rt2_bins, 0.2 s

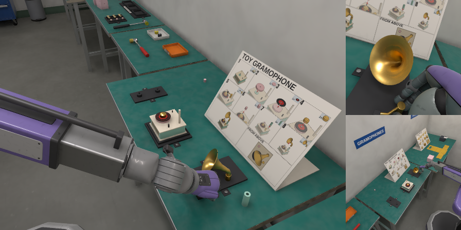R 653 -251 29, 8 31 -95, 97 -24 0, 10, tips 15 34 122, 24 60 122, 6 59 123, -9 31 79, -18 32 71. Base. Camera 375 -658 692, 33 71 -62, 91 -42 -1

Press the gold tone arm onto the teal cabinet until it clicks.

0 128 128 128 128 128 128 255 129 136 126 127 128 128 128 124 127 129 127 125 128 128 125 128 128 128
